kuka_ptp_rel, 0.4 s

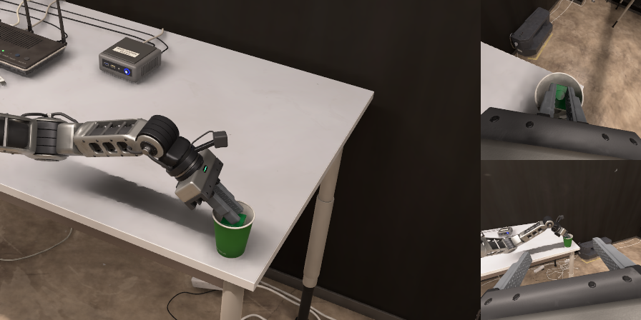R joints 49 22 -27 143 -117 69 9, 326 28 323, 34 93 -14, 93 -31 19, 110. L joints 20 54 1 99 -138 71 19, 542 477 94, 71 15 -69, 21 -98 0, 18. Torso joints 404. Camera 924 -472 994, -30 74 -60, 90 42 7

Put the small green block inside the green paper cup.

L: PTP_REL {A1 -0.01, A2 -0.02, A3 -0.03, A4 -0.05, A5 -0.03, A6 -0.09, A7 0.00}
L: GRIP(32.8)
